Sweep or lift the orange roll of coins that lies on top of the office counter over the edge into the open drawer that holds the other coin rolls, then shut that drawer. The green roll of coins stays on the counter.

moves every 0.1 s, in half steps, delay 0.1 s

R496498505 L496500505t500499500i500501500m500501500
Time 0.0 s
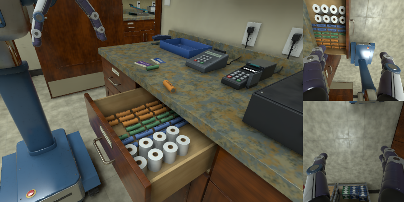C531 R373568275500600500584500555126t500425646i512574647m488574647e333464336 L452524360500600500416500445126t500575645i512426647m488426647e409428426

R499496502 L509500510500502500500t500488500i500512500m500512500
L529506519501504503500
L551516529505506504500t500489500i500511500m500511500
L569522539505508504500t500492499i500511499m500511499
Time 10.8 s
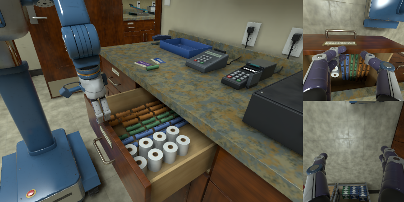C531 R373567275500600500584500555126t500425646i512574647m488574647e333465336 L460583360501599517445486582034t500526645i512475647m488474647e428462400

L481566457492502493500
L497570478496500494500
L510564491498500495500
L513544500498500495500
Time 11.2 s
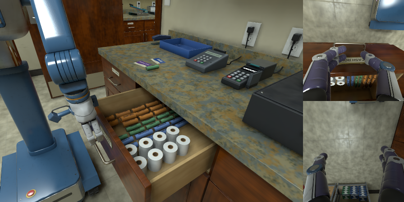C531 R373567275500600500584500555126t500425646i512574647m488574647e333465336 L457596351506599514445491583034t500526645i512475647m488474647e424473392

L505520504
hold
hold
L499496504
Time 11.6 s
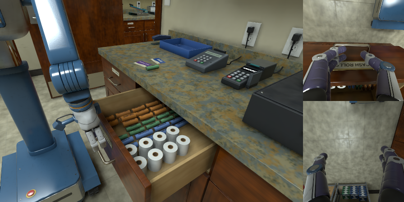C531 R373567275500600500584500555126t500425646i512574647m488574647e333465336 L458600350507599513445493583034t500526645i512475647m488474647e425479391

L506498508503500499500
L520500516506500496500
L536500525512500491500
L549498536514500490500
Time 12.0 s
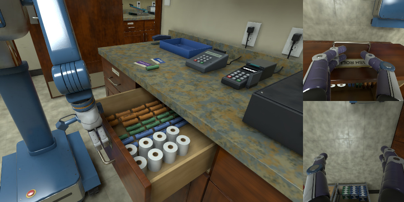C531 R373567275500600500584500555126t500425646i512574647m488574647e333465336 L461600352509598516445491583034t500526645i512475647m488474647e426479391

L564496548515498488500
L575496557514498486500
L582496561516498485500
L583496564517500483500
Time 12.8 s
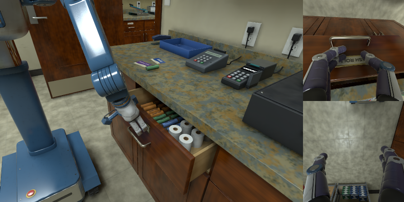C531 R373568275500600500584500555126t500425646i512574647m488574647e333465336 L492600372527589536442485580034t500526645i512475647m488475647e438487398

L576496561512502483500
L565496555510500484500
L552496546509500486500
L537496534506502489500
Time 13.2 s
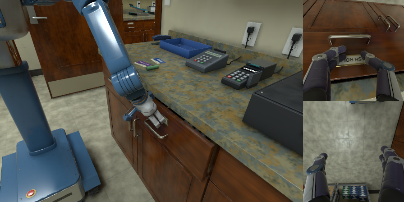C531 R373567275500600500584500555126t500425646i512574647m488574647e333465336 L507600383535583542441485580034t500526645i512475647m488475647e444492403

L525496526505504493500
L521496524504504495500
L516494521504504495500
L509494516
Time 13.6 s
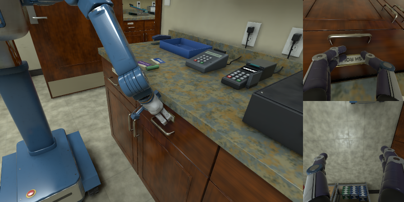C531 R373568275500600500584500555126t500425646i512574647m488574647e333465336 L513601386540581544443484581034t500526645i512475647m488476646e446495405

Lm500499500
hold
Lm500497501
L495492513m500496502
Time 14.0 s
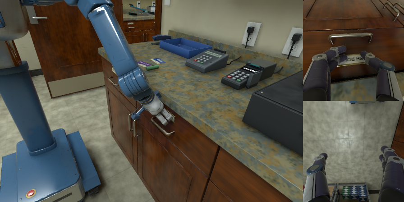C531 R373568274500600500584500555126t500425646i512574647m488574647e333465336 L513600386541580543444484582033t500526645i512475647m488477645e446495405

L483488505503496499500m500495502
L464484489t500512500i500488500m500482501
L439480470504498501500t500520500i500481500m500478500
L424476456t500511500i500490499m500491499
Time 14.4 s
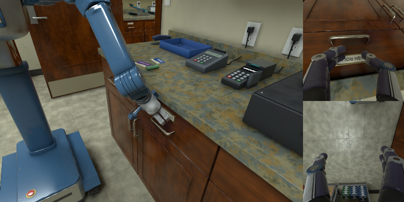C531 R374567275500600500584500555126t500425646i512574647m488574647e333465336 L509599384540580545443483581045t500531645i512470647m488468647e445493404

L421476455502498501500t500515500i500485499m500487499
L433478461t500514500i500485500m500488500
L452484474
L469488487t500508500i500492500
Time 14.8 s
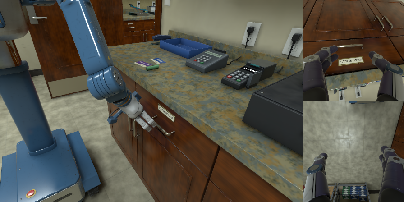C531 R373568275500600500584500555126t500425646i512574647m488574647e333465336 L495595374539580546443482580082t500550646i512451647m488451647e437489397

L485492499
hold
L498496506
hold
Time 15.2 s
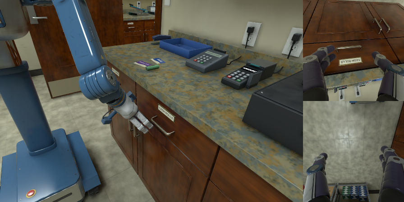C531 R373567275500600500584500555126t500425646i512574647m488574647e333465336 L492594372539580546443482580091t500555646i512447647m488447647e434487395

hold
hold
hold
hold
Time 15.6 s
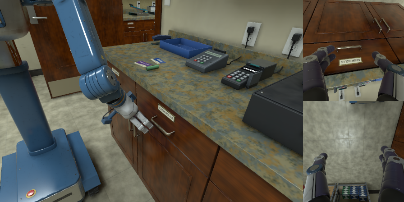C531 R373567275500600500584500555126t500425646i512574647m488574647e333465336 L492594372539580546443482580091t500555646i512446647m488447647e434487395

hold
hold
hold
hold
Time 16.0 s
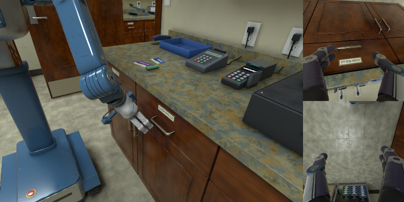C531 R373567275500600500584500555126t500425646i512574647m488574647e333465336 L492594372539580546443482580091t500555646i512446647m488447647e434487395

hold
hold
hold
hold
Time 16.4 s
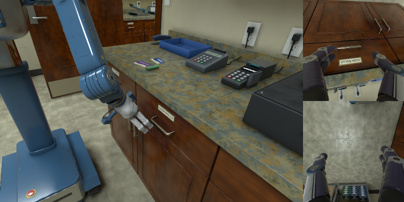C531 R373567275500600500584500555126t500425646i512574647m488574647e333465336 L492594372539580546443482580091t500555646i512446647m488447647e434487395

done
